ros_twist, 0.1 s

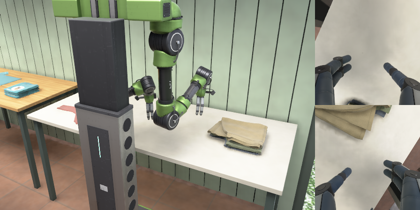R 402 -269 177, -17 0 -99, -89 -43 15, 74, tips 0 -46 146, 12 45 147, -12 45 147. L 313 7 137, 8 0 -100, 86 50 7, 74, tips 0 46 146, 12 -45 147, -12 -45 147. Base. Camera -1029 -786 856, 81 44 -39, 48 -88 -2

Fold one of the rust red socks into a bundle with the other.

right_twist: {linear: {x: 0.002, y: 0.004, z: 0.000}, angular: {x: 0.00, y: 0.00, z: 0.00}}
right_gripper: {position: 0.074}
right_thumb: {thumb_x: 0.000, thumb_y: 0.000, thumb_z: 0.000}
right_index: {index_x: 0.000, index_y: 0.000, index_z: 0.000}
right_middle: {middle_x: 0.000, middle_y: 0.000, middle_z: 0.000}
left_twist: {linear: {x: 0.002, y: 0.004, z: -0.001}, angular: {x: 0.00, y: 0.00, z: 0.00}}
left_gripper: {position: 0.075}
left_thumb: {thumb_x: 0.000, thumb_y: 0.000, thumb_z: 0.000}
left_index: {index_x: 0.000, index_y: 0.000, index_z: 0.000}
left_middle: {middle_x: 0.000, middle_y: 0.000, middle_z: 0.000}
cmd_vel: {linear: {x: -0.012, y: 0.326}, angular: {z: 0.00}}
